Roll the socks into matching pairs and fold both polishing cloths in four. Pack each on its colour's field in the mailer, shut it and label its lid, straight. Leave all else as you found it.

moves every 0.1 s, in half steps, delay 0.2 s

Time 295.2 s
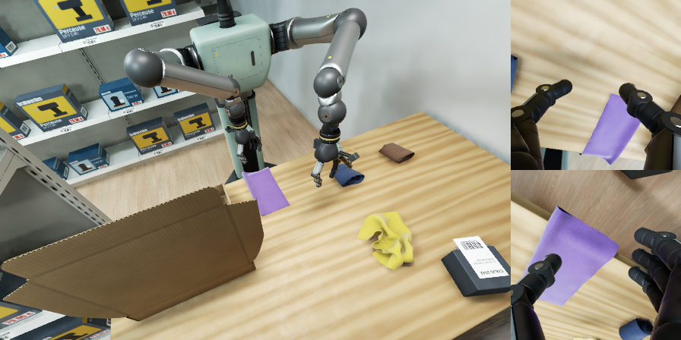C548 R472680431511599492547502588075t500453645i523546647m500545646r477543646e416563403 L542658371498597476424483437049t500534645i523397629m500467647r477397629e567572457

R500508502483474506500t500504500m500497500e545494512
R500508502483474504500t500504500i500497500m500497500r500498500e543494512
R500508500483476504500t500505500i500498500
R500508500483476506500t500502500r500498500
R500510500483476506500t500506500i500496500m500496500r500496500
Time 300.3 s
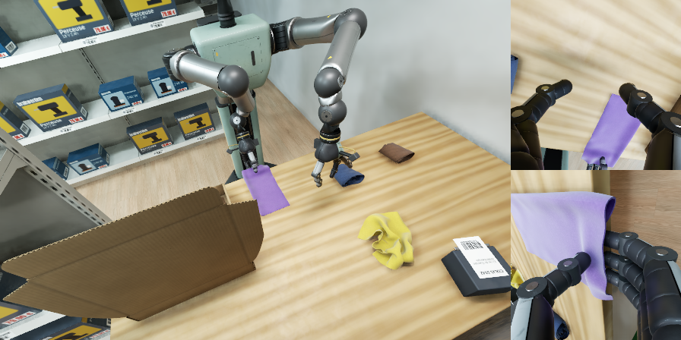C548 R475699424523577440472564572008t500486645i523512646m500512646r477513646e471590423 L542658371498597476424483437049t500534645i523397629m500467647r477397629e567572457

Rt500504500i500496500m500496500r500496500
Rt500504500i500496500m500496500r500496500
Rt500504500i500496500m500496500
Rt500505500i500495500m500495500r500496500
Rt500506499i500495500m500494499r500496500
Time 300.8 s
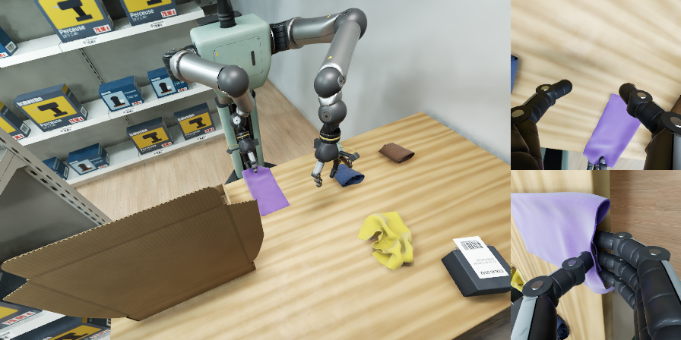C548 R475699425523577440472564572002t500490645i523507646m500509647r477508646e471590423 L542658371498597476424483437049t500534645i523397629m500467647r477397629e567572457

Rt500504499i500495500m500493499r500496500
Rt500502499i500496500m500497499r500496500
Rr500495501
Rt500507497i500498499m500494497r500499499
Rt500511495i500497498m500492497r500498498
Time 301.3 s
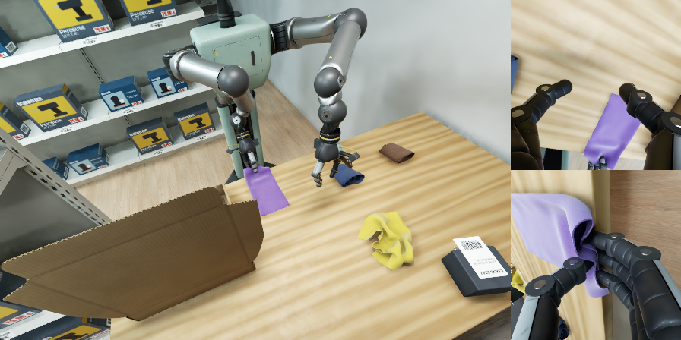C548 R475699425523577440472564572001t500490646i523501647m500508648r477503647e471590423 L542658371498597476424483437049t500534645i523397629m500467647r477397629e567572457

Rt500515493i500495497m500490496r500497497
R496500503
Rt500514494
hold
hold
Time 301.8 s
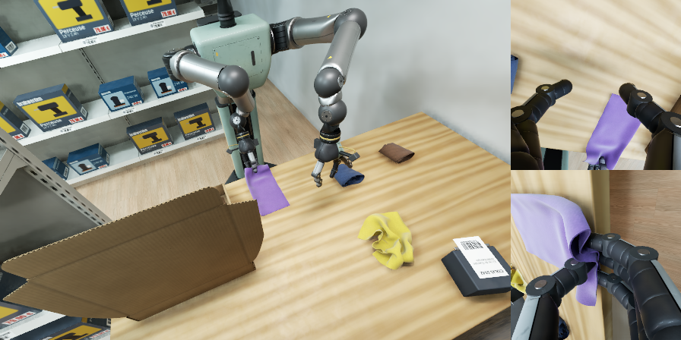C548 R475700425523577440472564572000t500492645i523497644m500510648r477500645e471590423 L542658371498597476424483437049t500534645i523397629m500467647r477397629e567572457

hold
R500486498502500502500
R501474494504500503500
R501468492506500503500
R501466492508500501500
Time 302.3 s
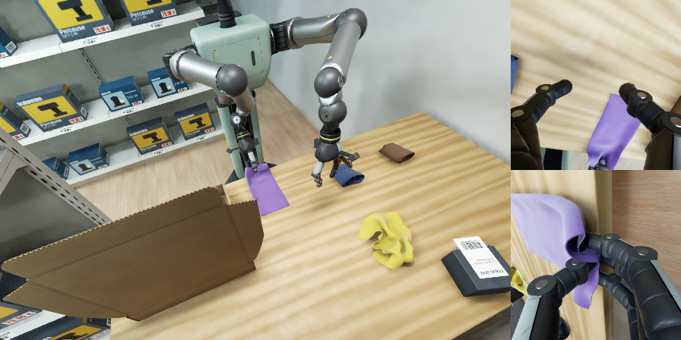C548 R475697424522578441471563572000t500493645i523496644m500511649r477499644e469586421 L542658371498597476424483437049t500534645i523397629m500467647r477397629e567572457

R501464490508500503500
R502466488508500503500
R506466483512500504500
R507464477513500506500
R510464473513500506500
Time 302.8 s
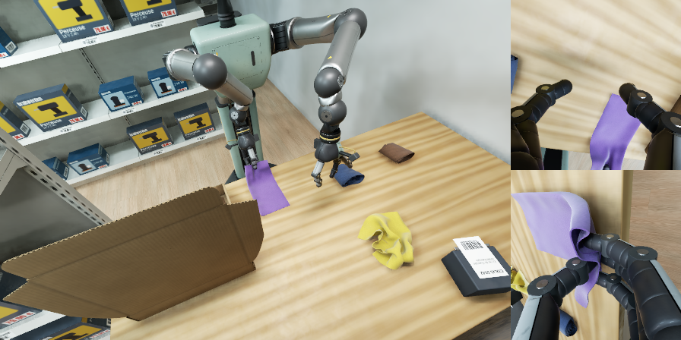C548 R476688420520583448470556577000t500493645i523496644m500511649r477499644e452573412 L542658371498597476424483437049t500534645i523397629m500467647r477397629e567572458

R510466473516500504500
R512470473516500504500
R512478471515500506500e435476489
R514484472515500506500e445486491
R512486473517500506500e453496492
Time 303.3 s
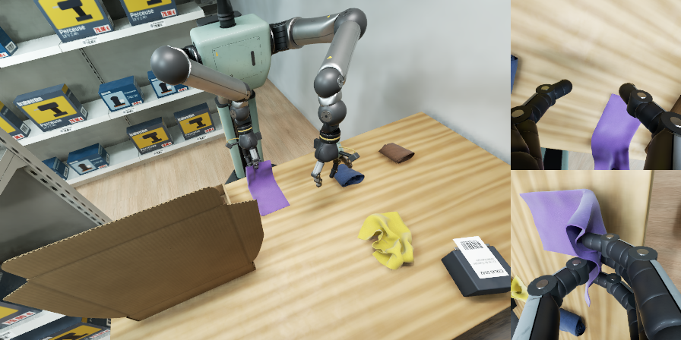C548 R479680413515590460467543584000t500494645i523496644m500511649r477499644e431563406 L542658371498597476424483437049t500534645i523397629m500467647r477397629e567572458

R510488473517500506500
R512488473515500506500
R510490473515500506500
R510492473517500506500
R510494471517500506500
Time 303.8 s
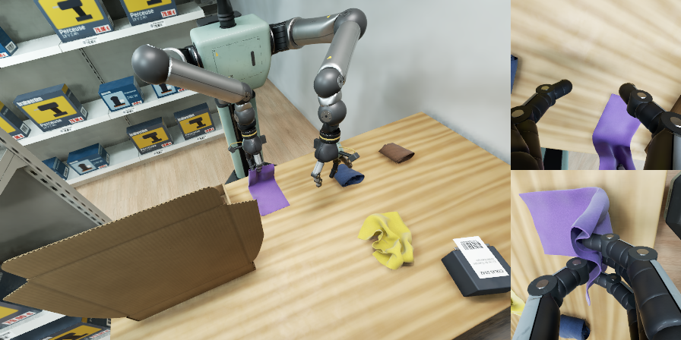C548 R482677405510596474465527590000t500494645i523496644m500512649r477499644e421562404 L542658371498597476424483437049t500534645i523397629m500467647r477397629e567572458

R512496471515500506500
R512498469515500506500
R512502469515500506500
R512506469515500506500
R510508471515500506500
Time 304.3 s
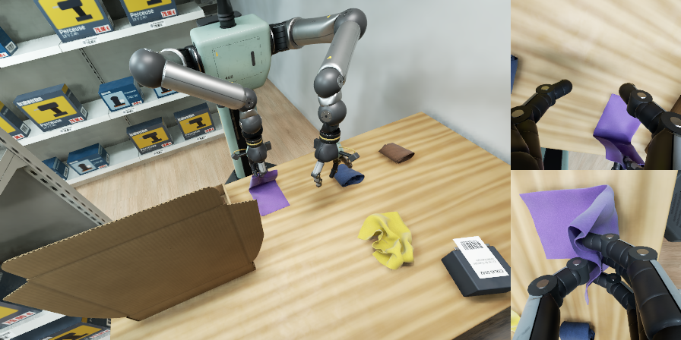C548 R485677397504599488464513592000t500494645i523496644m500512649r477499644e420564403 L542658371498597476424483437049t500534645i523397629m500467647r477397629e567572458

R510508471513500506500
R510510471513500506500
R512512471513500506500
R512512473513500506500
R512514473511500506500
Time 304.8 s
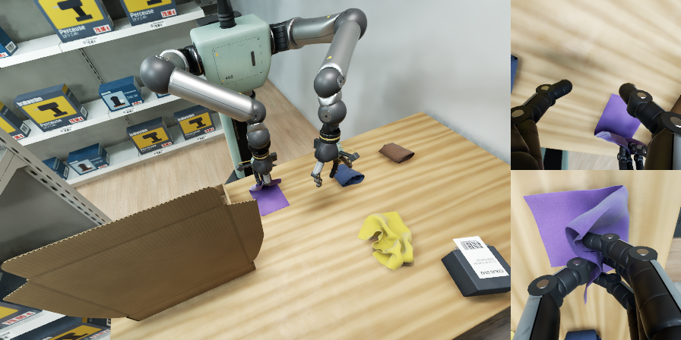C548 R489680388498600504464496593000t500494645i523496644m500512649r477499644e427570403 L542658371498597476424483437049t500534645i523397629m500467647r477397629e567572458

R509518477512500504500e536540499
R507522479512500504500e536546499
R507524479510500503500
R507524481508500503500
R504524482508500503500e543550508
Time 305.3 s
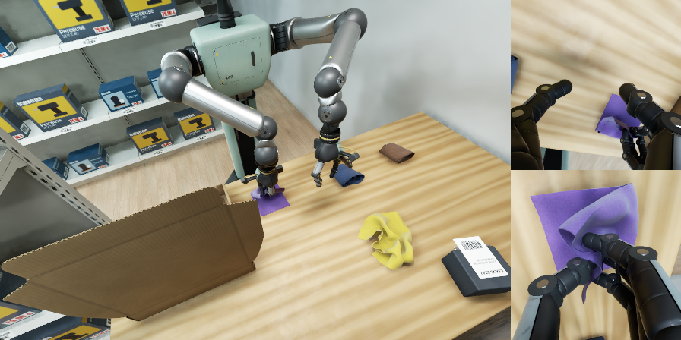C548 R491686382494599515464483592000t500494645i523496644m500512649r477499644e436578403 L542658371498597476424483437049t500534645i523397629m500467647r477397629e567572458

R503514490
hold
R498498502500500500500
hold
R497498504
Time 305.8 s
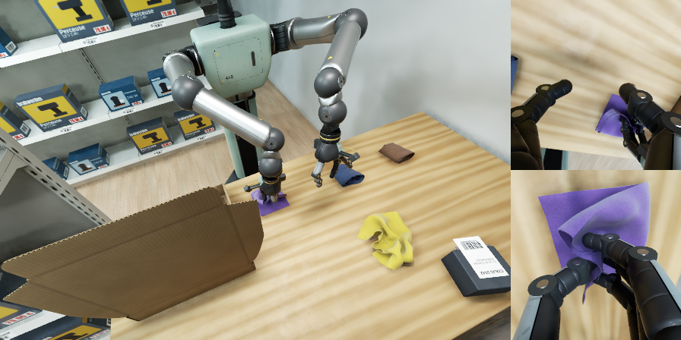C548 R492689379492598519464479591000t500494645i523496644m500512649r477499644e440584403 L542658371498597476424483437049t500534645i523397629m500467647r477397629e567572458

hold
R498504498502500502500
R501508494504500503500
R503514492506500503500
R501516490508500503500
R503518490508500503500
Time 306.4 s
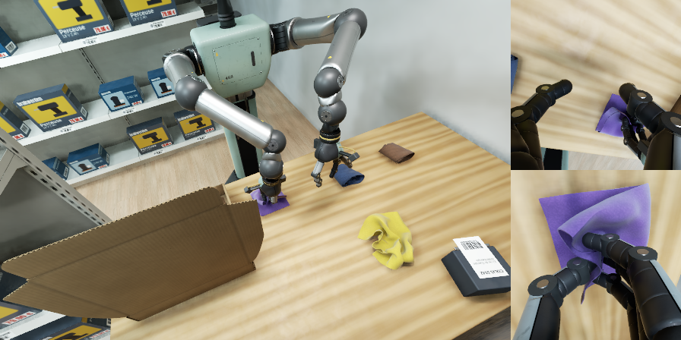C548 R492691378491597522465477591000t500495645i523496644m500512649r477499644e445587405 L542658371498597476424483437049t500534645i523397629m500467647r477397629e567572458

R503516490506500503500
R501514492506500503500
R501510494504500501500
R500504500502500500500
R498500502
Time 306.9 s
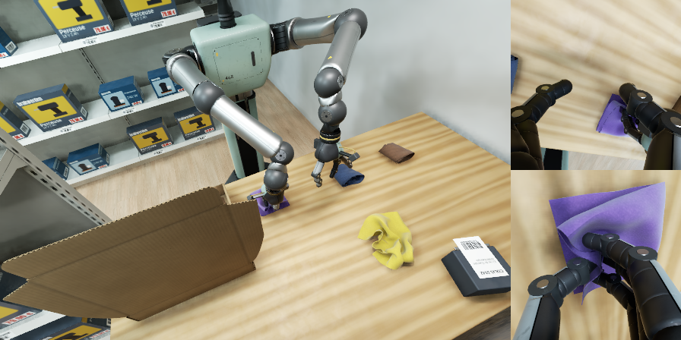C548 R493695375488595528465470589000t500495645i523496644m500512649r477499644e454594409 L542658371498597476424483437049t500534645i523397629m500467647r477397629e567572458

hold
hold
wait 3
R495498505
hold
hold
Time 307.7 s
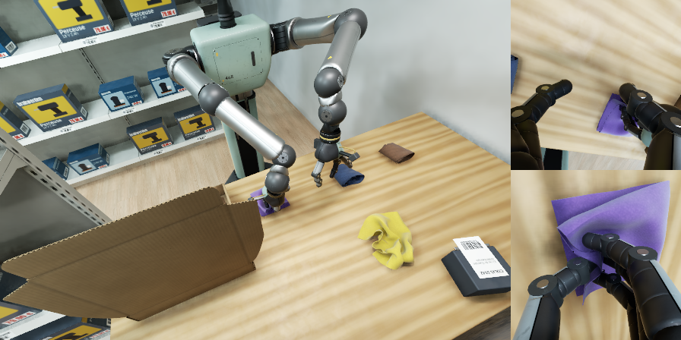C548 R494696374488595529465469589000t500495645i523496644m500512649r477499644e455596410 L542658371498597476424483437049t500534645i523397629m500467647r477397629e567572458

hold
R496500501498500498500t500510495
R498500502494500497500t500507497i500502501m500488496r500501501
R498500500490500497500t500500499i500509502m500493497r500507502
R498500498488500496500t500499500r500506502
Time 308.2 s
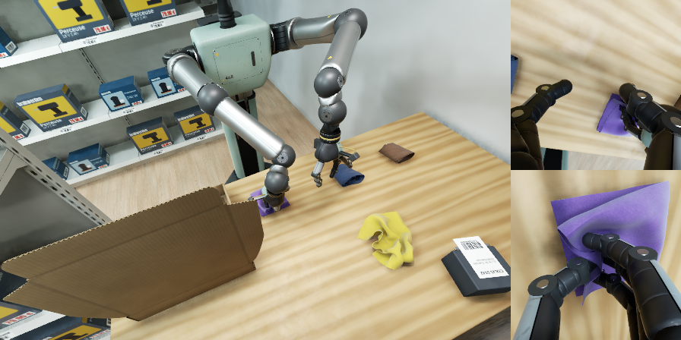C548 R494696374489595528465470589000t500495645i523496644m500512649r477499644e455596409 L542658371498597476424483437049t500534645i523397629m500467647r477397629e567572458

R498500498489500494500t500495500i500511502m500497497r500509502
R500500498489500494500t500497500i500505501m500494497r500503501
R501500496489500494500t500495500i500506501m500498497r500505501
R503498494490500497500i500502500m500497498r500502500
R503496490490500497500t500494499i500505500m500502498r500505500
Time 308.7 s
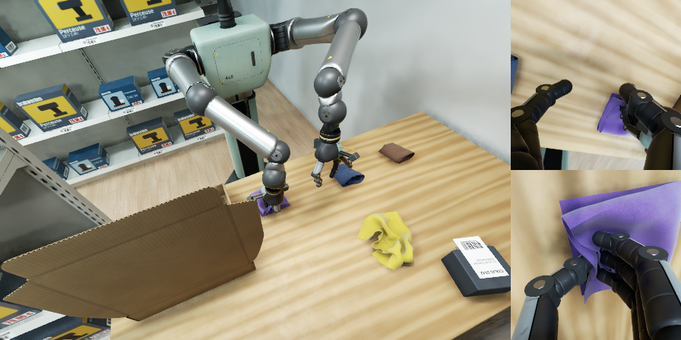C548 R494697373492598519464480591002t500491645i523507646m500510647r477507647e447592405 L542658371498597476424483437049t500534645i523397629m500467647r477397629e567572458

R505496491489500494500t500498500i500502500m500501499r500502500
R503498490489500494500t500497500i500505500m500505500r500505500
R501496492489500494500t500499500i500503500m500504501r500503500
R501480494489500494500t500496500i500506500m500507501r500506500
R501464496487500494500t500493500i500508500m500508501r500508500
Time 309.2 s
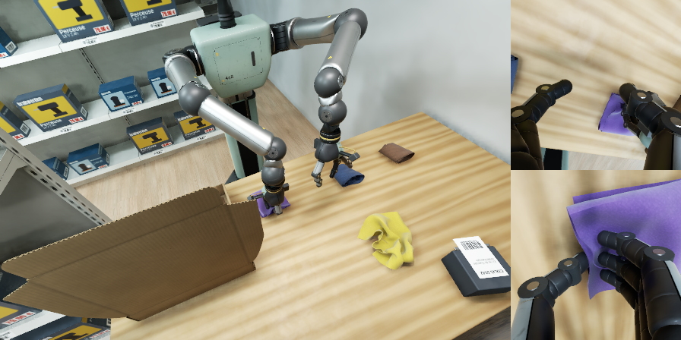C548 R496697369496600508463491593008t500486645i523512646m500511645r477512647e442589403 L542658371498597476424483437049t500534645i523397629m500467647r477397629e567572458

R500460500488500496500t500490500i500510500m500510501r500511500
R497462504490500497500t500488500i500511500m500511500r500512500
R495462507490500497500t500487500i500512500m500512500r500512500
R492464511492500497500t500489500i500511500m500511500r500510500
R492466515492500497500t500492500i500507500r500507500
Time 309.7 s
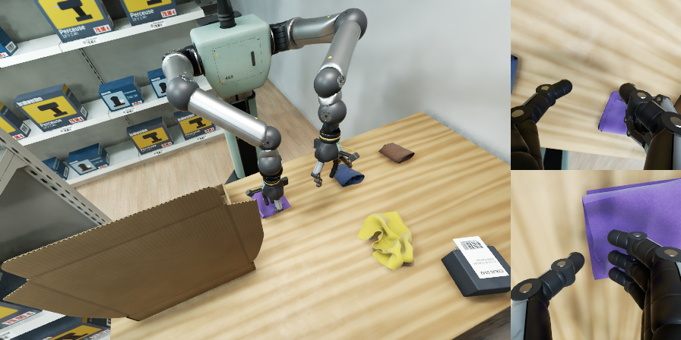C548 R496689368500600498463502593027t500477645i523522646m500522647r477522647e436583402 L542658371498597476424483437049t500534645i523397629m500467647r477397629e567572458

R492468517492500497500
R493470519494500497500
R493470519494500497500
R491474521494500497500
R491478521496500497500
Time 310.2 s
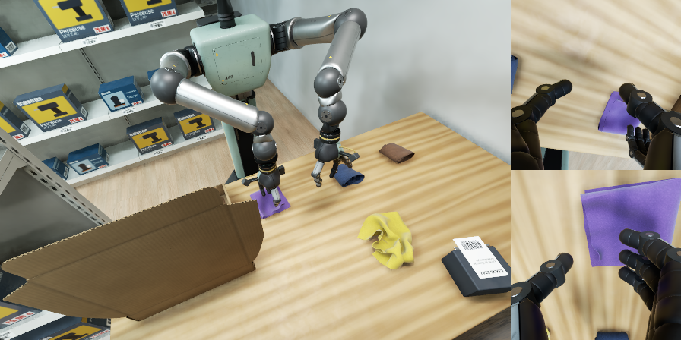C548 R495679372503599490464511593049t500466645i523532647m500532647r477532647e427575401 L542658371498597476424483437049t500534645i523397629m500467647r477397629e567572458

R494486513498500500500
hold
hold
hold
hold
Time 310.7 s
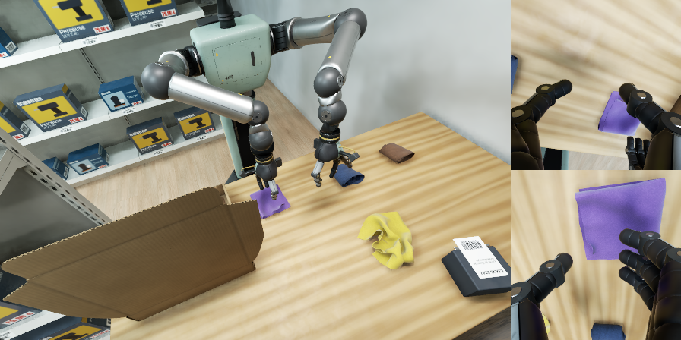C548 R493676375505599487464514592049t500466645i523532647m500532647r477533647e425572401 L542658371498597476424483437049t500534645i523397629m500467647r477397629e567572458

hold
hold
R500498502
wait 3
R492486503505500493500 L515506494497502496500
R483472504510500487500 L534516486495504491500
R476462501512500483500 L545522482494506487500
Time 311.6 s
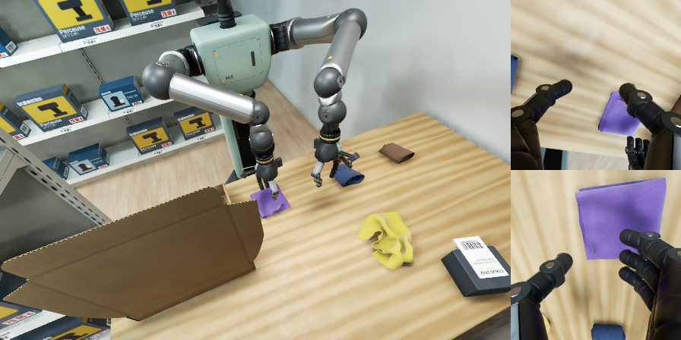C548 R493675376506599489464513592049t500466645i523532647m500533647r477533647e423572401 L543659370499597475423483438049t500534645i523397629m500467647r477397629e567572458

R474462501514498482500 L549522478492508485500
R472462500517498480500 L558524475490508483500
R474462501517498478500 L562524474490508483500
R471464502517498478500 L564524474490508483500
R469464502519498478500 L566528472490508483500
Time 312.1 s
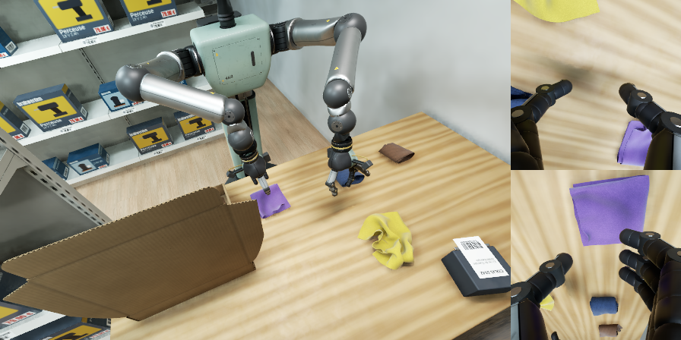C548 R488666376522598501465507593049t500466645i523532647m500533647r477533647e407571400 L556665364509595469418489444049t500534645i523397629m500467647r477397629e568575457

R469466502519498476500 L566528470488508482500
R467468502517498476500 L564528470488510482500
R467472502516498474500 L564530472490510483500
R469474502512500471500 L564528472490508483500
R469476502512500471500 L560526476490506483500e501552494
